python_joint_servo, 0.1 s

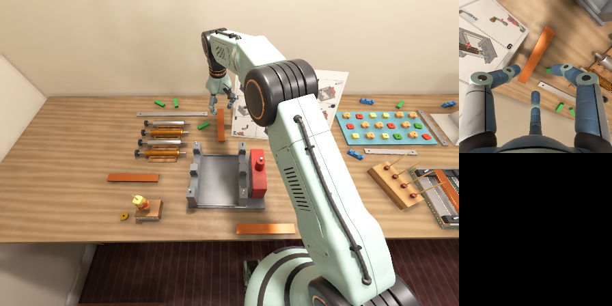R joints -22 55 50 -2 72 -69, 625 252 139, -1 0 -100, -2 100 0, 58, tips 0 -37 147, 32 18 147, -32 19 146. Torso joints 321. Base. Head 0 57. Camera 38 212 696, 54 0 -84, 0 -100 0
arm.servo_j([-0.383, 0.968, 0.868, -0.027, 1.249, -1.197])
arm.gripper.move(0.058)
arm.move_thumb(0.000, -0.037, 0.147)
arm.move_index(0.032, 0.018, 0.147)
arm.move_middle(-0.032, 0.019, 0.146)
torso.move(0.321)
base.move(0.000, 0.000, 0.000)
head.move(0.002, 1.002)

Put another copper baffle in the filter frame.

arm.servo_j([-0.381, 0.961, 0.878, -0.025, 1.243, -1.199])
base.move(0.003, 0.010, 0.000)
